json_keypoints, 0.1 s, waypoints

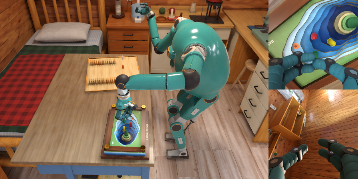R 381 -382 1189, 40 73 56, -88 12 47, 20, tips 0 -20 145, 12 18 147, -12 18 147. L 447 525 910, -1 0 -100, 62 79 -1, 0, tips 0 7 129, 12 -5 130, -12 -4 131. Base. Camera 375 1360 1765, 2 -78 -62, -100 -3 0
{"right": {"points": [332.8, -469.5, 1122.0, 398.2, -384.4, 1179.2, 362.8, -379.5, 1198.1], "thumb": [0.0, -19.5, 145.0], "index": [11.5, 18.1, 146.6], "middle": [-11.5, 17.9, 146.6]}, "left": {"points": [448.4, 525.4, 1029.8, 453.3, 533.2, 909.7, 440.9, 517.5, 909.8], "thumb": [0.0, 7.1, 129.1], "index": [11.5, -4.9, 130.5], "middle": [-11.5, -4.4, 130.6]}, "base": [0.0, 0.0, 0.000]}

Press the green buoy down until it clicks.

{"right": {"points": [332.6, -469.5, 1122.7, 398.2, -384.4, 1179.9, 362.6, -379.4, 1199.0], "index": [11.5, 18.2, 146.5], "middle": [-11.5, 18.4, 146.5]}, "left": {"points": [448.7, 526.9, 1013.3, 452.6, 533.4, 893.1, 440.2, 517.7, 893.5], "thumb": [0.0, -5.6, 120.1], "index": [11.5, 6.7, 123.0], "middle": [-11.5, 7.4, 123.2]}, "base": [-0.1, 0.2, 0.001]}
